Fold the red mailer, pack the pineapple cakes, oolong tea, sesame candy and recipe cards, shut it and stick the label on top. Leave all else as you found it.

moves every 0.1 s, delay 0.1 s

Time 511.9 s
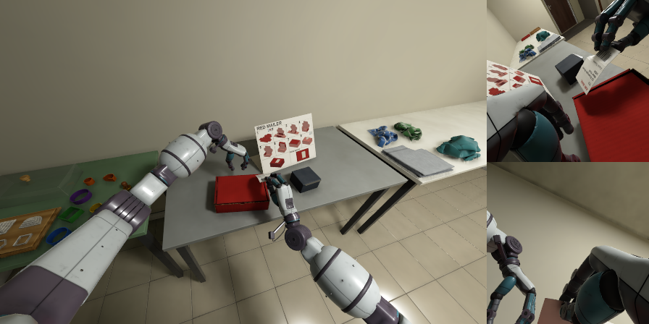C542 R526640375463521591510404526000t521551652i530566654m506568654e610648229 L493652411501600497402500480036t521470653i530414655m506414654e411609315 E500542

R467502498500504501500 L505498496
R469502499499504502500e464516497 L504498496
R471502499500503502500 L504498496
R474503500500503501500 L505499496
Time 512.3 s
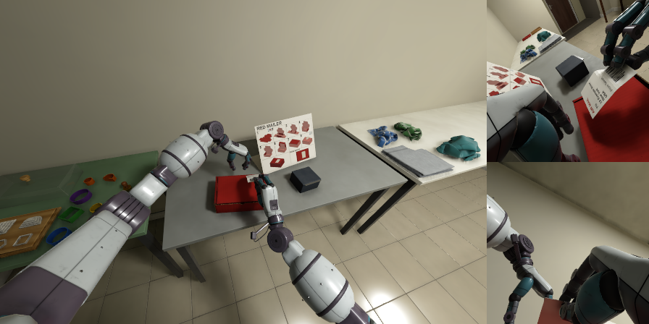C542 R515640374468520592513404526000t521551652i530566654m506568654e599654228 L495651410501600498402500479036t521470653i530414655m506414654e411610315 E500542

R478504500500503501500 L506500495500499500500
R484504500499502501500 L505499496
R489504500 L504499496
R494504500 L505499495501500500500
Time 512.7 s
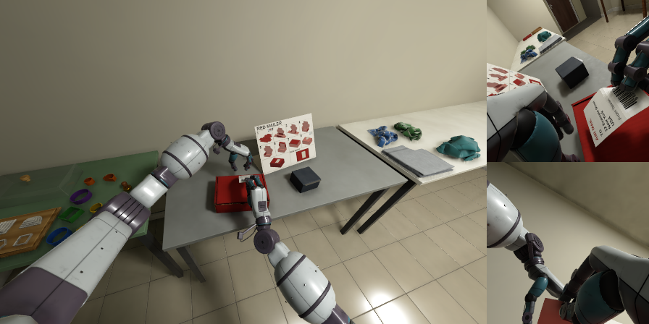C542 R506642375471520594515404525000t521551652i530566654m506568654e588658227 L497650408501600498402500478036t521470653i530414655m506414654e411610314 E500542

R497505500 L506499495
R499505500 L505499495
R500505500 L505498496
R500504500 L505498496500499500500
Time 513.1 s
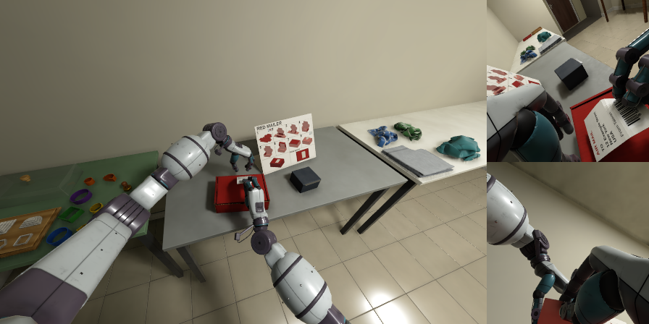C542 R504644374471521593515405526000t521551652i530566654m506568654e586658228 L499650406501600499402501478036t521470653i530414655m506414654e411611313 E500542

R500504500500501500500 L505498497
L503499498
hold
hold
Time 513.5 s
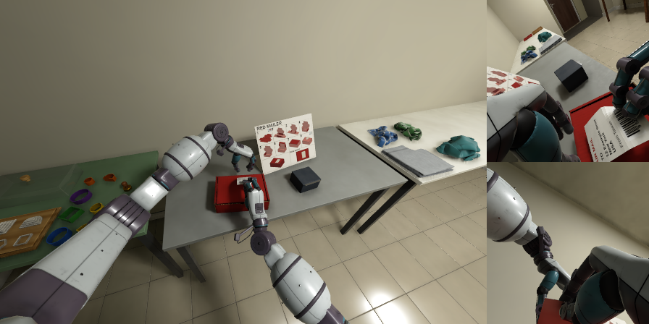C542 R504645375472521594516405526000t521551652i530566654m506568654e586658228 L501649405501600499403501477036t521470653i530414655m506414654e411612313 E500542

hold
R500502500
R499504501
R499505502
R499504502
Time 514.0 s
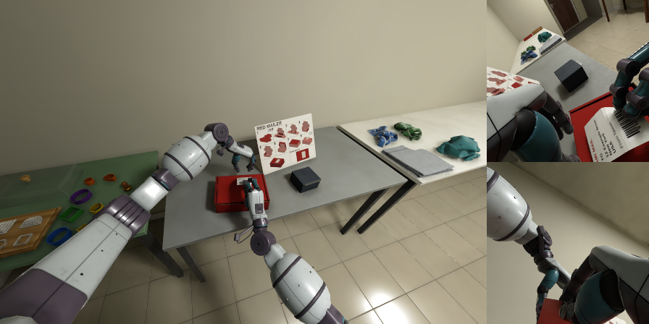C542 R504646375472521594516405526000t521551652i530566654m506568654e586658228 L501649405501600499403501477036t521470653i530414655m506414654e411612313 E500542

R500504502
R500505502 L500500499
R500505501
R500506500 L500501498
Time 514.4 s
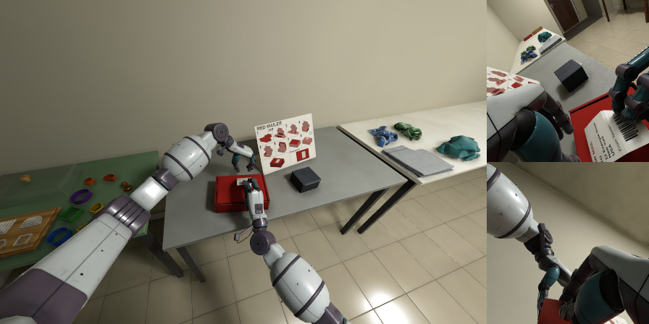C542 R504648376472520594516405525000t521551652i530566654m506568654e586658229 L501649405501600499403501477036t521470653i530414655m506414654e411612313 E500542

R500506499 L501501497
R500506498499500500500 L501501496
R500505497 L500501496
R501504497499500500500 L500502495
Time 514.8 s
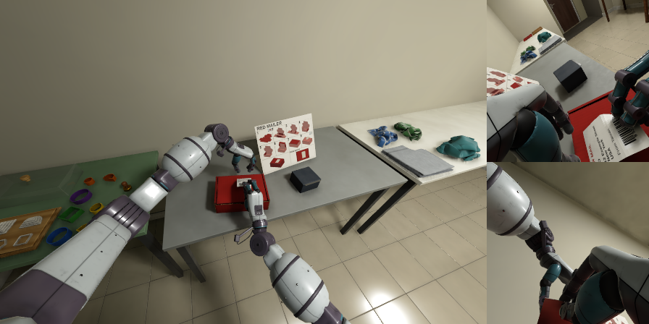C542 R504650375472521594516405526000t521551652i530566654m506568654e586658229 L501649403501600499403501478036t521470653i530414655m506414654e410612312 E500542

R501504497498500500500 L500502495
R500504497 L501502494
R500505498498500500500 L501502494
R500505498 L500503494
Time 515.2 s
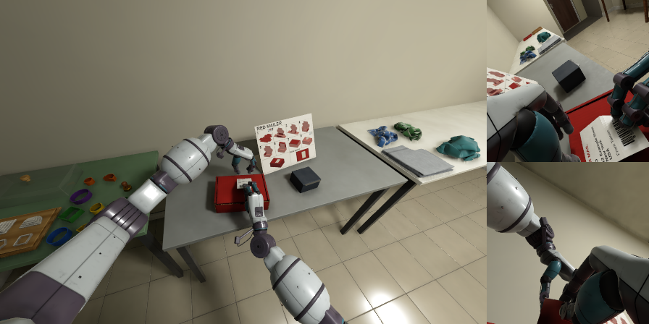C542 R504652374472523593516405528000t521551652i530566654m506568654e586658227 L501650401501600499403501477036t521470653i530414655m506414654e409613311 E500542

R500505498499500500500 L500503495
R500504498499500500500 L500503496
R500503498498500500500 L500504496
R500502498 L500504496
